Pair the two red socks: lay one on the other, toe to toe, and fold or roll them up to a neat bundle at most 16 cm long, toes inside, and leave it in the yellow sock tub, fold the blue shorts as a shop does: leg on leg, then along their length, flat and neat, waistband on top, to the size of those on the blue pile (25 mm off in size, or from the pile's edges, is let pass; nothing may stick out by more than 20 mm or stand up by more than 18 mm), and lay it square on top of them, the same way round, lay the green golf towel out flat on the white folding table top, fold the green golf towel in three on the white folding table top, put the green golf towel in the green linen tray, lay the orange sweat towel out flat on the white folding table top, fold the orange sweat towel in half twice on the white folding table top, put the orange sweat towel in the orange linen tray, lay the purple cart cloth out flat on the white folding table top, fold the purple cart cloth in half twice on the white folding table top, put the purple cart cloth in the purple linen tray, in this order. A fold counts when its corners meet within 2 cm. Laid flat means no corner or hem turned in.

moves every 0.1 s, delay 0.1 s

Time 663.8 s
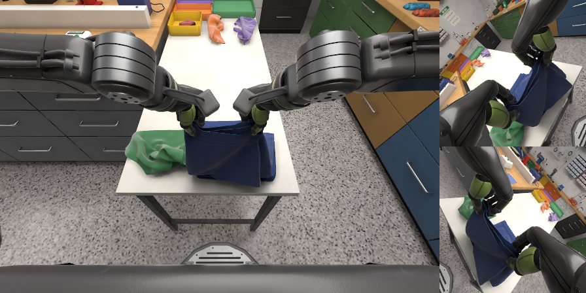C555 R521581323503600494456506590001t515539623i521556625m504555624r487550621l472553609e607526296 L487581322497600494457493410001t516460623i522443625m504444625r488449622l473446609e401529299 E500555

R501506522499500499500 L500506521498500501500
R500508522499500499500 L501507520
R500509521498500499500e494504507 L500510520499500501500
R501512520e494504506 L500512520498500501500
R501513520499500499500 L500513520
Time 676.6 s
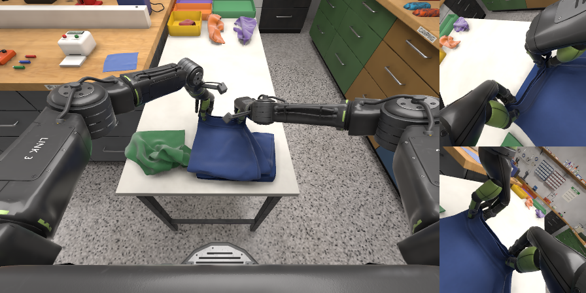C555 R521634379495598518475482595003t515536626i521553627m504554625r488553622l472555610e589561308 L488633381488595471461469413001t516460623i522443625m504444625r488449622l473446609e438560315 E500555

R501499494497500499500i499513497m500510500r500508500
R500499495503501500500t500492500i500509499m500508500r500509500
R500500497507501502500i500502501r500506500
R500502497510501503500r500504500
R500503497512501503500
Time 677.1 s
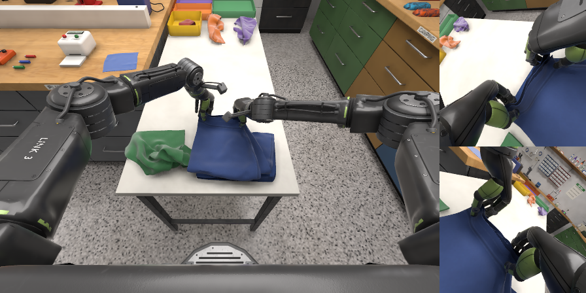C555 R521634378496599517475483595026t515527624i521569625m504567625r488566622l472569610e590561308 L488633381488595471461469413001t516460623i522443625m504444625r488449622l473446609e438560315 E500555

R500502497511500503500i500499500
R500500498509500502500
hold
R499499498
hold
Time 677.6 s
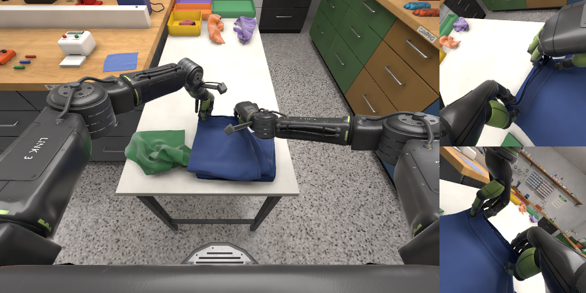C555 R521635378492594533476466591025t515527624i521567626m504567625r488567622l472569610e594569304 L487633381488595471461469413001t516460623i522443625m504444625r488449622l473446609e438560315 E500555

hold
R500499498i500499500r500496500l500497500
R500500497t500505499i500496499r500494500l500495500
R500500497t500505500i500495500m500496500r500495500
R501500497i500494500r500495500l500495500
R501499497t500503500m500496500
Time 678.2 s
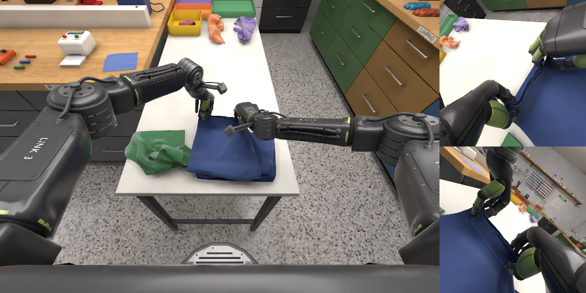C555 R521635377492594533476466591020t515530624i521564625m504566625r488563622l472565610e594570304 L488633381488595471461469413001t516460623i522443625m504444625r488449622l473446609e438560315 E500555

R500499497t500503500i500494500m500496500r500496500l500496500
R500500497t500504500m500496500r500497500
R500500496i500494499m500496500r500495500l500494500
R500500496t500504500i500493499m500495500r500495500l500494500
Rt500504500i500494500m500495500r500494500l501494499e499499501
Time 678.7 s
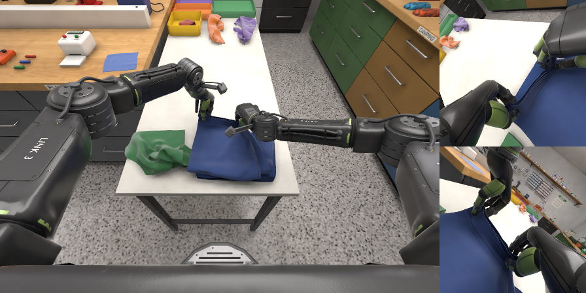C555 R522636376492594533476466591009t515535624i521557626m504560625r488557622l472559610e595570303 L488633381488595471461469413001t516460623i522443625m504444625r488449622l473446609e438560315 E500555

R500499498t500504500i500495500m500495500r500494500l501493499
R499499498501500500500t500505500i500493499m500495500r500494500l500494500
Rt500506500i500492498m500495500r500495500l500496500
Rt500508500m500494500
Rt500504499i499496499m500493499
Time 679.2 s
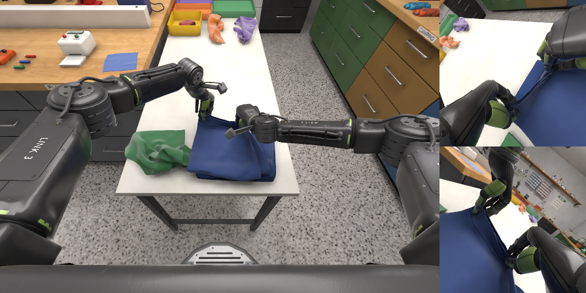C555 R522636375492594533476466591003t515536626i522553626m504554626r487549622l472549609e595570303 L488633381488595471461469413001t516460623i522443625m504444625r488449622l473446609e438560315 E500555

Rt500509497i499494498m501497498
Rt501516495i499491497m501496497
Rt501522493i499488496m501495497
Rt501523492i498488495
hold
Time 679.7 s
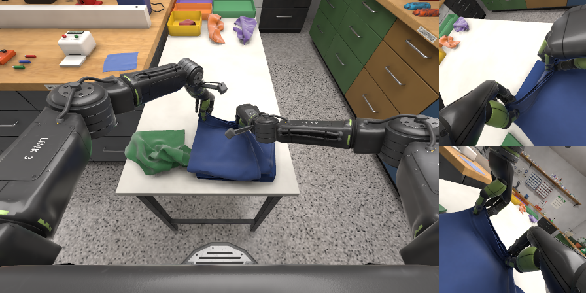C555 R522636375492594533477466591001t515536626i522552626m504552626r487547622l473549609e595570303 L488633381488595471461469413001t516460623i522443625m504444625r488449622l473446609e438560315 E500555

hold
Rt502521493
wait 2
R500499499498500500500t502519494i500488496m501494497r500501500l500501500
R500498499496500499500t501512496i501494498m500498498r500504500l500504500
R500498499494499498500t500502498i501502499m500504499r500511501l499507500
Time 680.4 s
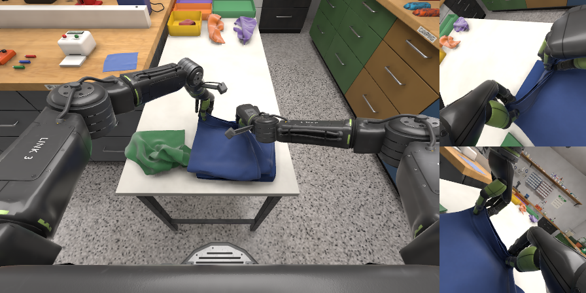C555 R522636375492594532477467591001t515537626i520553626m504552627r487547622l473549609e595570303 L488633381488595471461469413001t516460623i522443625m504444625r488449622l473446609e438560315 E500555

R499498499492498498500t500499499i500508501m500505499r500510500l500508500
R499499499490498497500t500496498i499511499m500507499l500510500
R499498500488498497500i499508498m500506499r500505499e488478512
R498498500487498496500t500494499i499507497m500506500r500506499l500508500
R499497500488498496500t500496500i500502499m500503500
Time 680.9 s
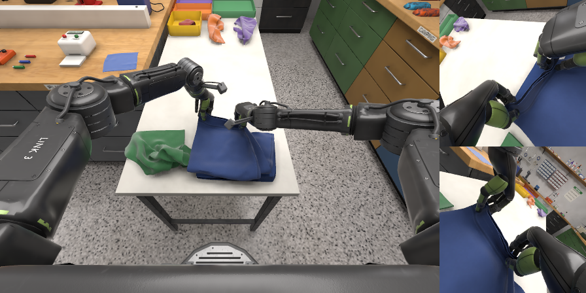C555 R522636375495599516473483595012t515534624i521562626m504560625r487558622l473561609e592561307 L487633381488595472461469413001t516460623i522443625m504444625r488449622l473446609e438560315 E500555

R499497499488497496500t500495501i500502501m500504501r500506500l500506500
R500499499487497496500m500503500l500503500
R499499500487497496500t500496500i500503500m500504500r500505500l500504500
R500499499487497496500t500497500i500502500m500503500r500503500
R500499498489498496500t500497500i500503500m500503500r500503500l500503500
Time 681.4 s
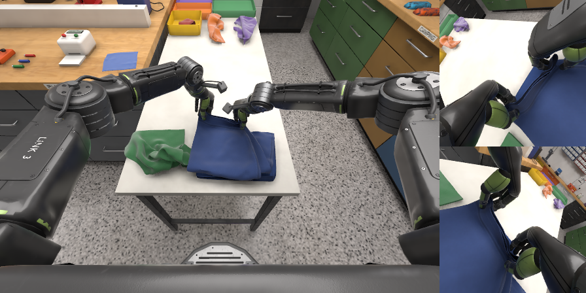C555 R522635374503600492468508594023t515528625i521566625m504566625r487566621l472568609e584553312 L488632381488595471461469413001t516460623i522443625m504444625r488449622l473446609e438560315 E500555

R500500497491499497500l500502500
R499502496494499498500t500498500i501502500m500502500l500502500e489501503
R499503496496500498500i501502500r500501500
R499503496
R500505496499500499500i500501500
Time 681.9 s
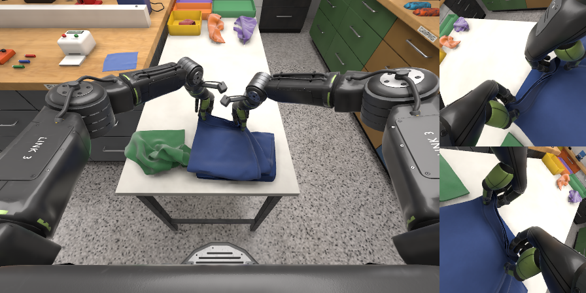C555 R522636373508597477466524591030t515525624i521570625m504569625r487569621l472571609e578553313 L488632381488595471461469413001t516460623i522443625m504444625r488449622l473446609e438560315 E500555

R500504497499500500500
R500503497499500500500
Ri499500500
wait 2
Rt500499500m500501500r500501500l500501500
R501500500i500501501m500502500
